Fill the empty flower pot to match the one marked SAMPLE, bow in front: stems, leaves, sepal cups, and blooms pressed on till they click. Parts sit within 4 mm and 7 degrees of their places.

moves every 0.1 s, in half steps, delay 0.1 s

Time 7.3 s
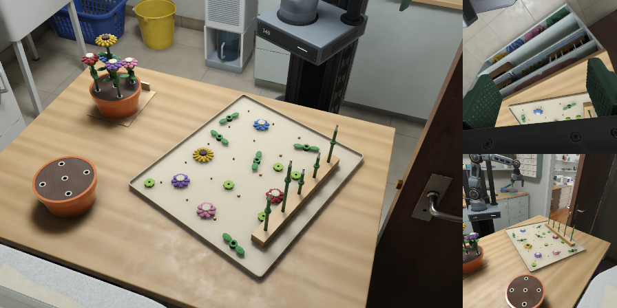C546 R612653560499600500572501431094e572594635

hold
B503500503
B513500511
B525500522
B536501532
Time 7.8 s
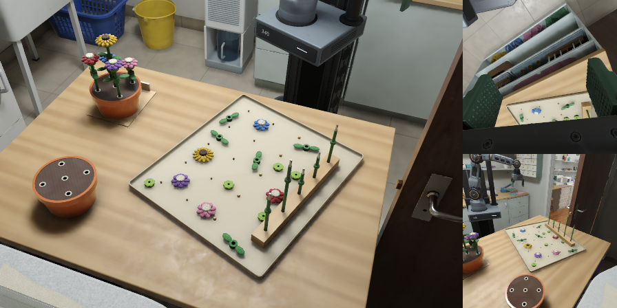C546 R611653558499600500574501433094e569594631

B546502541
B555502547
R501500498 B560503550
B563503553
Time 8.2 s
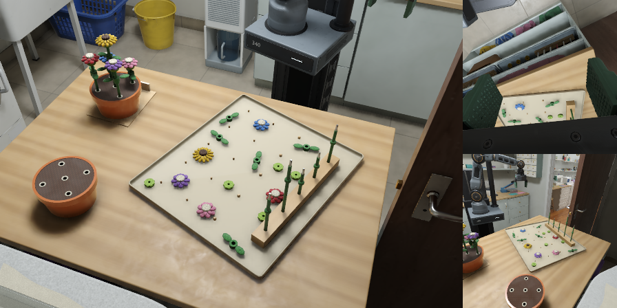C546 R610653546499600500583501444094e559594613

B563503553
B561503551
B556503548
R501500503 B549502541
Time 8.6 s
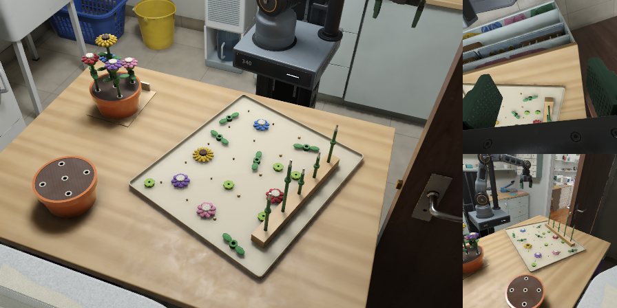C546 R612653533499600500591501458094e550594590

B541501533
B529501523
B517501514
R501500503
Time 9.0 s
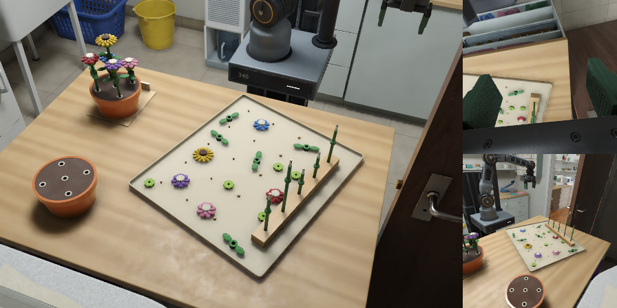C546 R613653526499600500594501465094e547594578

hold
hold
hold
hold
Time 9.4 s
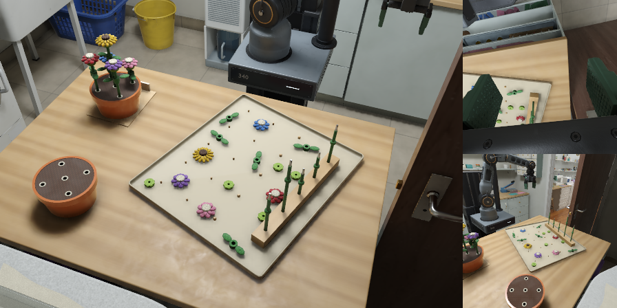C546 R612653525499600500594501465094e547594578

hold
R494488490503506499500 B500500500
R485478478504514497500
R477484467506524497500
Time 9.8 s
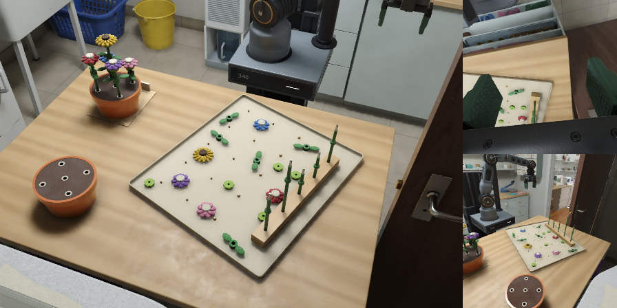C546 R611651524500600501592501462094e547594578

R474496461509530496496
R473504458510532494500
R473508458511534492491
R475510463509534491500
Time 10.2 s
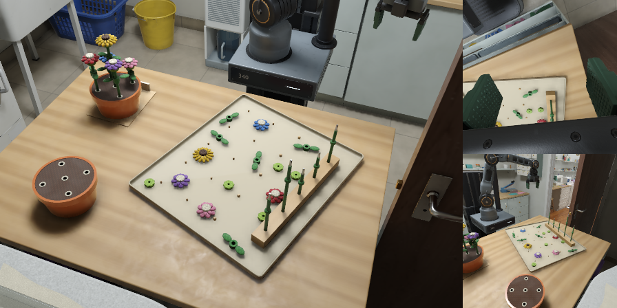C546 R605651514506599509579500439089e546595574

R476510464509534491490
R478508465509532491500
R478508465510532490495
R478508465508534489500
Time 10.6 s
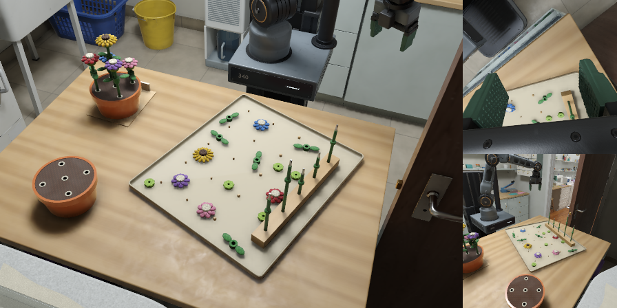C546 R600653507516598513562501421074e545595571

R478508465507534488493
R477508467507532488500
R477508467507532488494
R477506467505532487500
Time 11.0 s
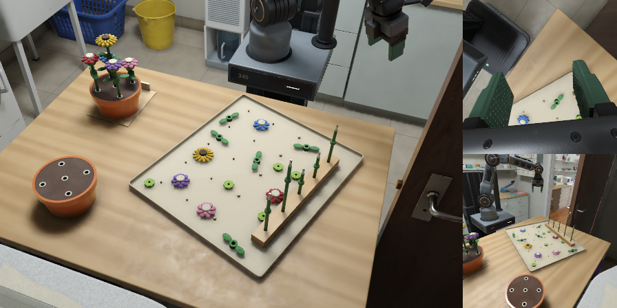C546 R595654499529595513540501408061e543596568

R477506467503532486493
R478506470503532486500
R478508470503532486493
R477508467501532485500
